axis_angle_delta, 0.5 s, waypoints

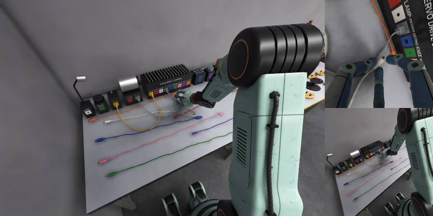R 548 -126 32, 74 16 -66, 50 -78 38, 18, tips 0 -13 147, 21 12 147, -11 7 146. Base. Camera 53 181 593, 62 -24 -75, -37 -93 0

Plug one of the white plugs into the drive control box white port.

position: 1.0 0.5 -0.1; rotation: 0.00 0.01 1.00 6.3; gripper: 0.3; thumb: 0.0 0.3 -0.1; index: 0.0 0.0 0.0; middle: 0.2 -0.3 -0.1
base: -0.1 0.0 0.0
